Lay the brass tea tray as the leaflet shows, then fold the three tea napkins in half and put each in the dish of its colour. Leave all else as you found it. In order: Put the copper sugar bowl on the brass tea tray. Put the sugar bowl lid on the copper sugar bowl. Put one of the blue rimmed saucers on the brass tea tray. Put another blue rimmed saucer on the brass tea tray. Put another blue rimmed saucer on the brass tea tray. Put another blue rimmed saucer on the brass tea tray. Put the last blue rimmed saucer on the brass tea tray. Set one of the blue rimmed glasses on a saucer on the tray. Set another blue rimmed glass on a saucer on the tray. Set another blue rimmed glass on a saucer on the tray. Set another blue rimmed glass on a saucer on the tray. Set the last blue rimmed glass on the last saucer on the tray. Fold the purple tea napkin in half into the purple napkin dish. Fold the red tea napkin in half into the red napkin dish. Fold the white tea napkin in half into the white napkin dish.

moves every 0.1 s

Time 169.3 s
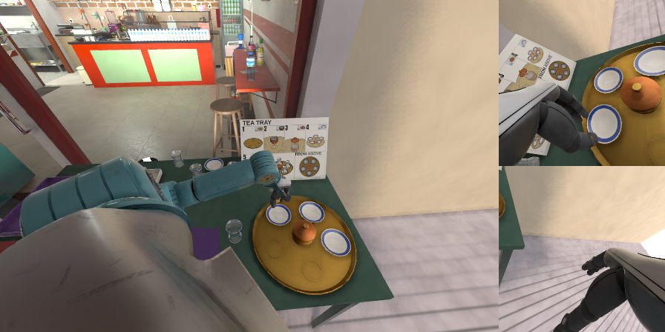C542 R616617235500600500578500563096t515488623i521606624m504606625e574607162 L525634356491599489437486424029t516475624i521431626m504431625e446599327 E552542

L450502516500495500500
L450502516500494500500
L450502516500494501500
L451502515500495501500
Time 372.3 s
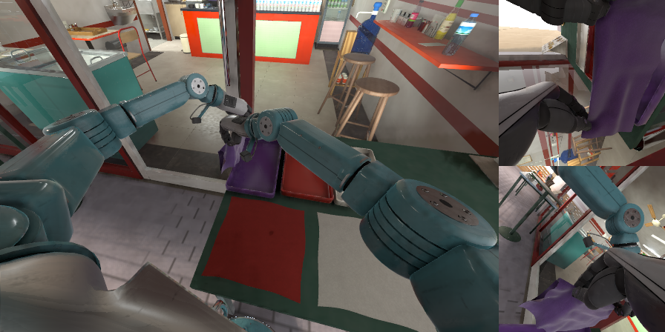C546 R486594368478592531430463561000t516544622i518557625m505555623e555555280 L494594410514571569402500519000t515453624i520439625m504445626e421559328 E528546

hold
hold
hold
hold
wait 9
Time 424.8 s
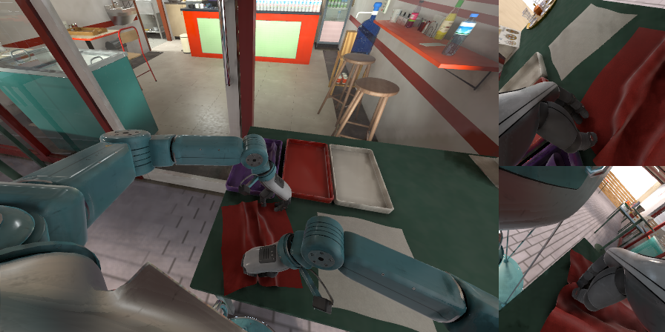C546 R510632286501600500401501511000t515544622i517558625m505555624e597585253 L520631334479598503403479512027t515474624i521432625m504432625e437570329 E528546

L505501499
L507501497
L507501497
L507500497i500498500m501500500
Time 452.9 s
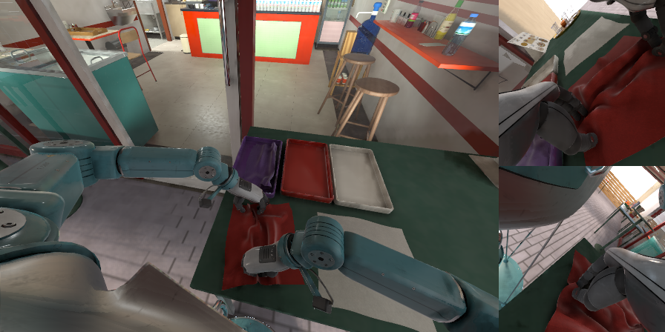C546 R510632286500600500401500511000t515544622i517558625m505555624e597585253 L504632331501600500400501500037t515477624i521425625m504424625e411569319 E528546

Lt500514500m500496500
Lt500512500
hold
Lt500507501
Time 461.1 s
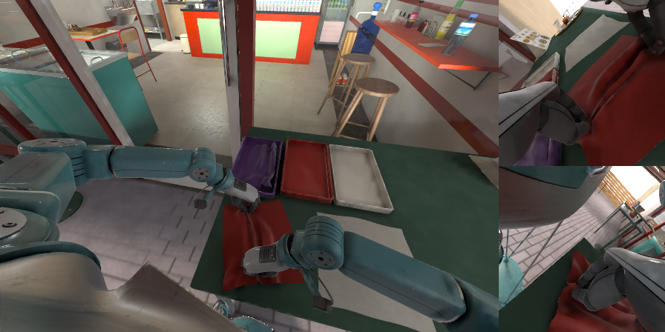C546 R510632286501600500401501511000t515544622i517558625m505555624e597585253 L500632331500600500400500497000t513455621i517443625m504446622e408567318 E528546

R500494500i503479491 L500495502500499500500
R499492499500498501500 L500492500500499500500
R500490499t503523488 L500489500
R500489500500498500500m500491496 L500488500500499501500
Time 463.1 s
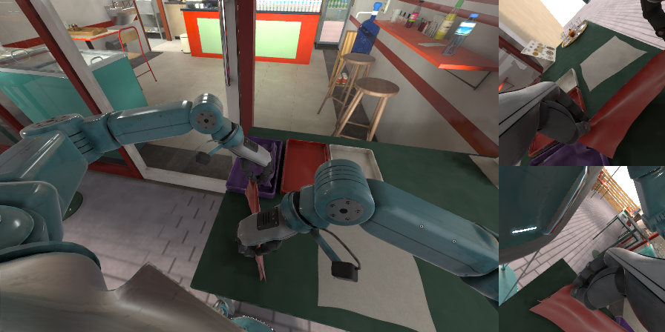C546 R508600289500600500400500506000t518544622i522558625m505554625e596570264 L508600336500600500400500504000t513455621i517443625m504446622e413559324 E528546

R499487506500504500500 L510488505500506500500
R498488506500504500500 L510488505500506500500
R498489506500505500500 L510489505500506500500e513495508
R499491505500505500500 L510490504500505500500
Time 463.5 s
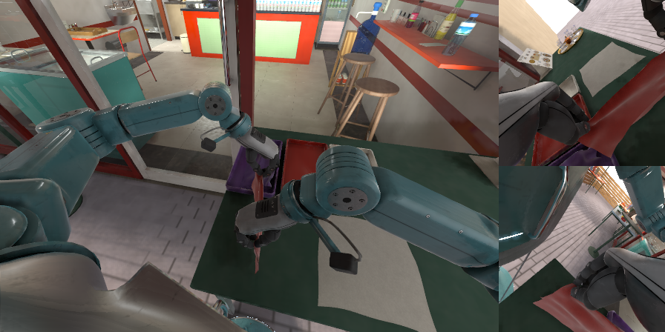C546 R507595291500600500401500513000t518544622i522558625m505554625e595567266 L512595338500600500401500512000t513455621i517443625m504446622e419558327 E528546

R499492505500504500500 L509492504500505500500
R499493505500504500500 L508493503500504500500
R499494505500504500500e500493502 L507494503500504500500
R499496504500503500500e501494502 L506495502500503500500
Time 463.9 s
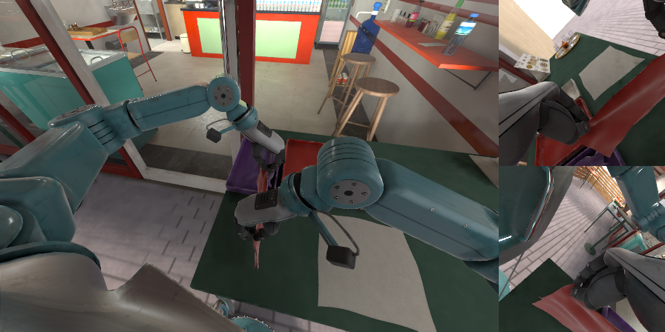C546 R507592294500600500402500519000t518544622i522558625m505554625e595565267 L515592340500600500402500518000t513455621i517443625m504446622e423557330 E528546

R500498502 L504497501500502500500
hold
hold
L500500500
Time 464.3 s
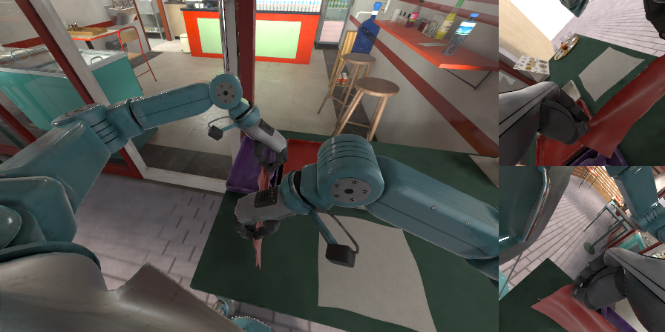C546 R507592294500600500402500519000t518544622i522558625m505554625e595564268 L515592340500600500402500519000t513455621i517443625m504446622e425557330 E528546

hold
hold
hold
hold
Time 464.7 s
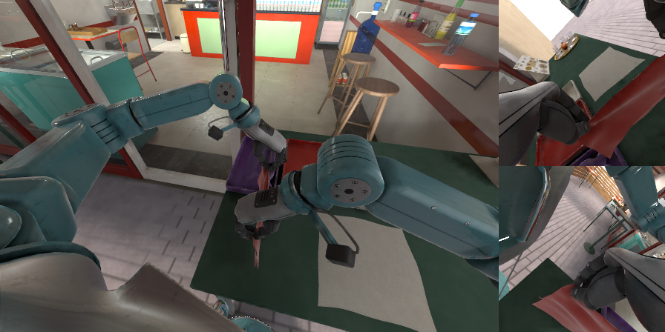C546 R507592294500600500402500519000t518544622i522558625m505554625e595564268 L515592340500600500402500519000t513455621i517443625m504446622e425557330 E528546

hold
hold
hold
B501497501
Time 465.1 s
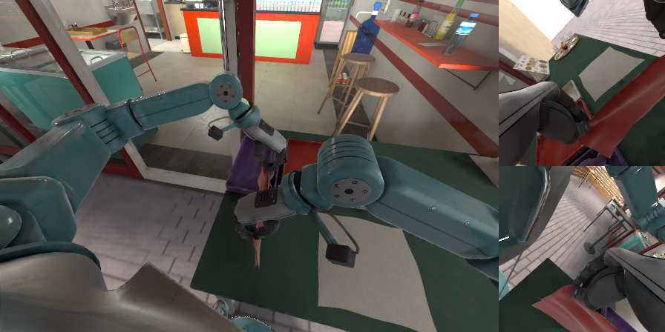C546 R507592294500600500402500519000t518544622i522558625m505554625e595564268 L516592340500600500402500519000t513455621i517443625m504446622e425557330 E528546

B503487503
B507473506
B511459509
B514451511
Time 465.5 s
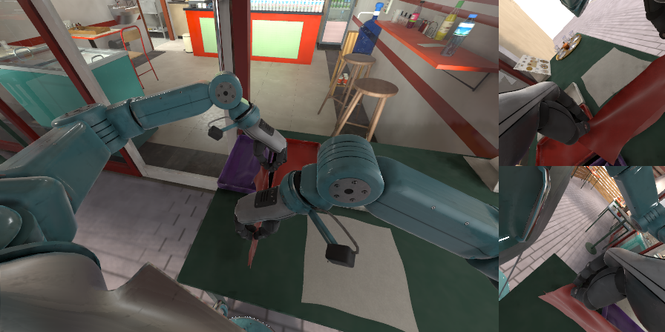C546 R507592294500600500402500519000t518544622i522558625m505554625e593564268 L516592340500600500402500519000t513455621i517443625m504446622e422557331 E528546

B515449512
B514453511
B510462509
B506477506
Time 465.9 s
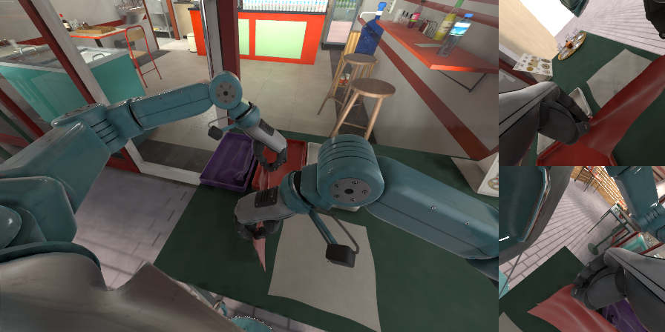C546 R506592294500600500402500519000t518544622i522558625m505554625e593564268 L515592340499600500402499519000t513455621i517443625m504446622e423557331 E528546

hold
hold
hold
hold
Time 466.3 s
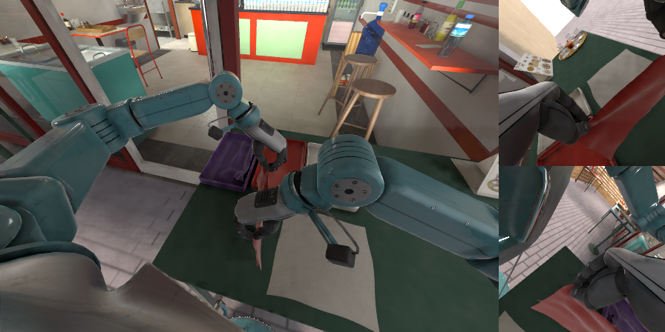C546 R507592294500600500402500519000t518544622i522558625m505554625e596564267 L516592340500600500402500519000t513455621i517443625m504446622e425557330 E528546

hold
hold
hold
hold
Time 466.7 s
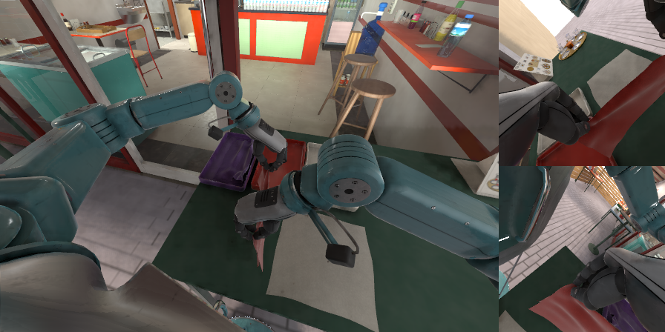C546 R507592294500600500402500519000t518544622i522558625m505554625e595564268 L516592340500600500402500519000t513455621i517443625m504446622e425557330 E528546

hold
hold
hold
hold
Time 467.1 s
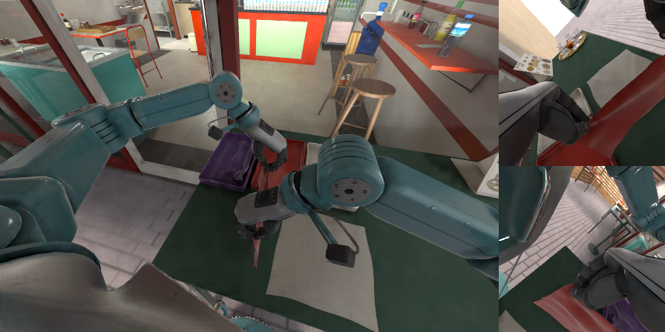C546 R507592294500600500402500519000t518544622i522558625m505554625e595564268 L515592340500600500402500519000t513455621i517443625m504446622e425557330 E528546

hold
hold
hold
hold
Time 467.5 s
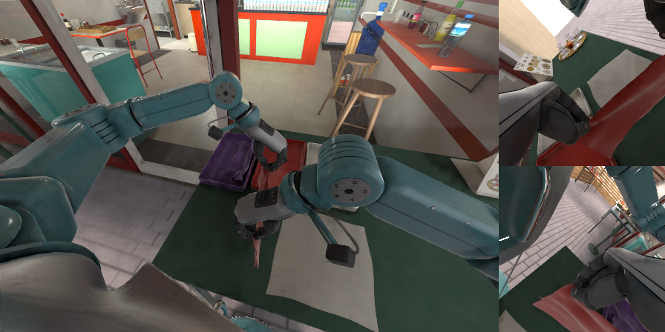C546 R507592294500600500402500519000t518544622i522558625m505554625e595564268 L515592340500600500402500519000t513455621i517443625m504446622e425557330 E528546

hold
hold
hold
hold
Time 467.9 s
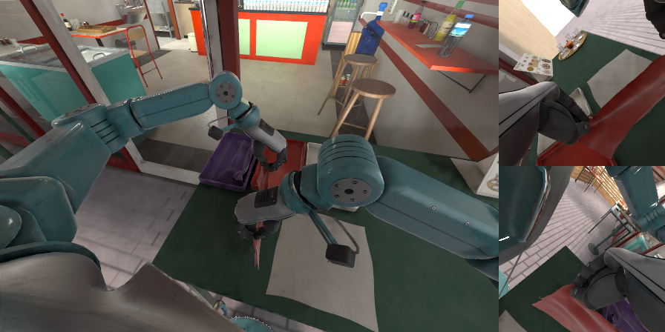C546 R507592294500600500402500519000t518544622i522558625m505554625e595564268 L515592340500600500402500519000t513455621i517443625m504446622e425557330 E528546

hold
hold
hold
R501499503500500501500 L501499503501500500500
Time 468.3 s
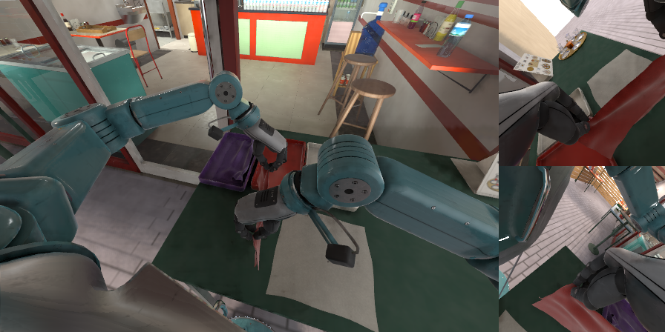C546 R507592294500600500402500519000t518544622i522558625m505554625e595564268 L515592340500600500402500519000t513455621i517443625m504446622e425557330 E528546

R501499507 L501499506503500499500
R502498510500501502500 L502498509504501499500
R502497512501501503500 L502498512505501499500
R503497515501502504500 L503497514507501499500
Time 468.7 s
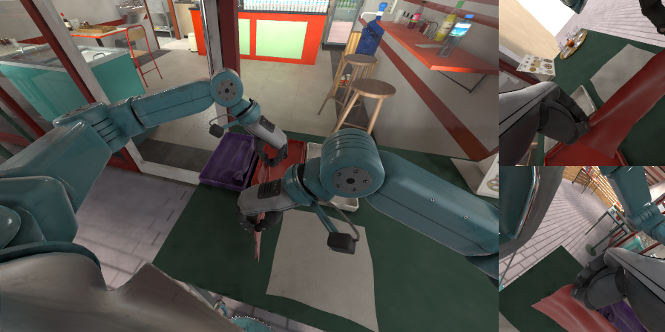C546 R507591298497600501402496520000t518544622i522558625m505554625e595564267 L516591344501600506402500520000t513455621i517443625m504446622e425556330 E528546

R503497517501502504500 L504497516508501498500
R503497519501502504500 L504496518508501498500
R502497521502502505500 L504496521509500498500
R503496524502502505500i498478491 L504496523510501497500
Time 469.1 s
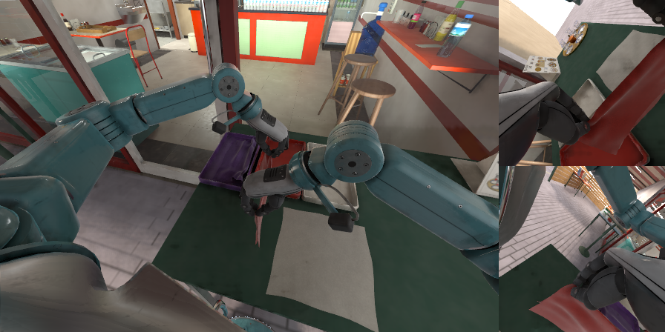C546 R508590307490599503403490523000t518544622i522558625m505554625e595565267 L518589353504598518402500521000t513455621i517443625m504446622e427556331 E528546

R504496526502503505500 L504497525511501497500
R504497527502503506500m500491496 L504498527511501497500
R504498528503503506500 L504498527511501497500
R504499529503504506500 L503499527511501497500
